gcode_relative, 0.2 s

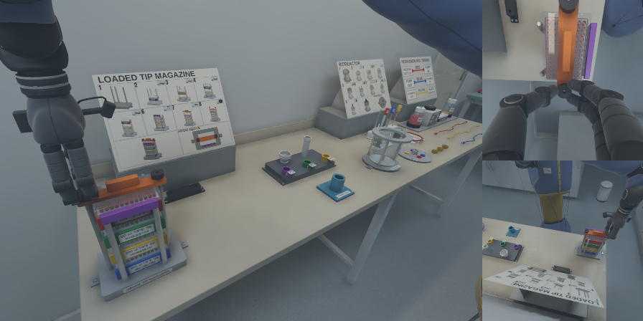R 867 203 260, 1 0 -100, -88 47 0, 15, tips 0 -19 176, 15 18 178, -15 19 178. Base. Camera 433 357 542, 44 -74 -50, -85 -53 4

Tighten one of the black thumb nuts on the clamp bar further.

G91 G1 X-0.3 Y-0.9 Z-0.1 A0.1 B-0.1 C-11.7 S0.4
M100 (index) 0.0 0.9 0.4
M100 (middle) 0.0 -0.8 -1.0
